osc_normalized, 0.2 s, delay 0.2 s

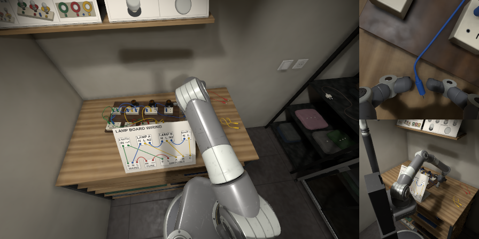R 628 315 12, -16 24 -96, 77 64 4, 23, tips 0 -24 158, 30 125 157, 0 22 160, -30 125 157. Base. Head 16 55. Camera 10 177 875, 55 16 -82, 27 -96 0

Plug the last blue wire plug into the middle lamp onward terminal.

[0.002, 0.002, 0.001, 0.000, 0.000, 0.000, 0.70, 0.000, 0.000, 0.000, 0.000, 0.000, 0.000, 0.000, 0.000, 0.000, 0.000, 0.000, 0.000, 0.000, 0.000, 0.000, 0.000, 0.000]
